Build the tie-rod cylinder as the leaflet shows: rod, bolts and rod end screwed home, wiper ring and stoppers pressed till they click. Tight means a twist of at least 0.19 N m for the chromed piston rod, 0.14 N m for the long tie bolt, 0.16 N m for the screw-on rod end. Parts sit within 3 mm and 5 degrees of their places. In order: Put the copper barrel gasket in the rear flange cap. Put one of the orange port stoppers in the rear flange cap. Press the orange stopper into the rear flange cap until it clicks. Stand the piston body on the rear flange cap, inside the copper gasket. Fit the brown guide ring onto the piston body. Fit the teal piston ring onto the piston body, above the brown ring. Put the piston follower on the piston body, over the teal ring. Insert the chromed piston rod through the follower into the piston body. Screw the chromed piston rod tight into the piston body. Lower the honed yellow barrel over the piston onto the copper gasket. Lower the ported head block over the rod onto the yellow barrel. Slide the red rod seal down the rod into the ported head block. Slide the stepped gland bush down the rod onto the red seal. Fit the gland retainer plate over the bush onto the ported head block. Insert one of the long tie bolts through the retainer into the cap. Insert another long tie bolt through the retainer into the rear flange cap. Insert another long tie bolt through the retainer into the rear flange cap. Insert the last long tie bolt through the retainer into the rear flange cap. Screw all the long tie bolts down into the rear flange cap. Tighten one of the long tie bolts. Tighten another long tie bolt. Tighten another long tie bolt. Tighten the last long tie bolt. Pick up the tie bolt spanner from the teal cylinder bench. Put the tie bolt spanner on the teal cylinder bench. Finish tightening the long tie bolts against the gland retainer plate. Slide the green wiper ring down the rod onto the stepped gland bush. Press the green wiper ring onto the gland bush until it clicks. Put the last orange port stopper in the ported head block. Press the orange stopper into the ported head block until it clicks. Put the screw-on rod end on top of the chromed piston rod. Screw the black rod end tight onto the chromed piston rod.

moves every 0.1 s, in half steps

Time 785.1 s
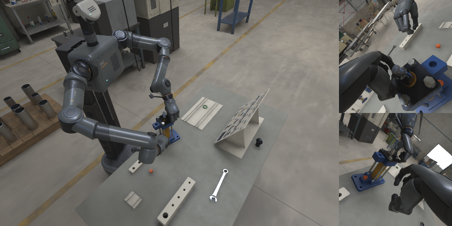C545 R475718400512596525542472587011t517527607i526566609m506544575r487540566e386641385 L487716449500600497452502588000t517463604i525442606m506456572r487460564e479649561

L502502502500504498500m500500497r500500497
L500502502500506498500m500500497
L500502502502506498500t502489496i499510496m500500497r500500497
L500502500501508496500m500500497
L500502500501508496500m500500497r500499497
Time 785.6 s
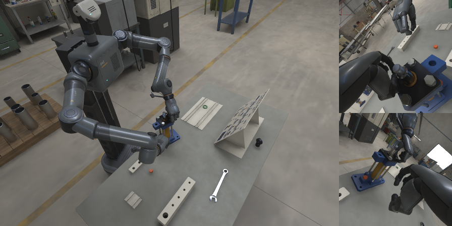C545 R475718400512596525542472587011t517527607i526566609m506544575r487540566e386641385 L487716449499600496457503590000t517462605i525443606m506456567r487460560e479648561

L500502502501508496500i499511495m500500497
L500502500503508495500
L500502500503506495500m500499498r500499499
hold
Lr500499499
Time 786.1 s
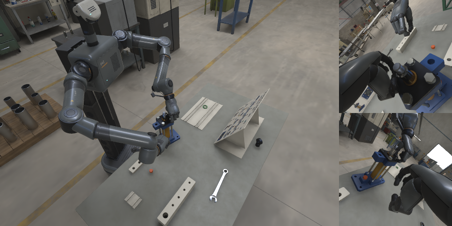C545 R475718400512596525542472587011t517527607i526566609m506544575r487540566e386641385 L487716449499600496461503592000t516463605i525443606m506456564r487459557e479648562

Lr500499499
hold
hold
hold
L500502502503504495500
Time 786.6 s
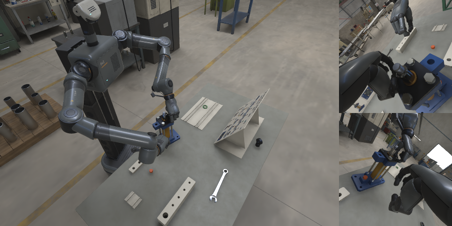C545 R475718400512596525542472587011t517527607i526566609m506544575r487540566e386641385 L487716449499600496461503592000t516462605i525443606m506455564r486457556e479648562

L500502502503508495500
L502502502503510495500
L502502502503510495500
L502502502501510496500
L500502502501510496500
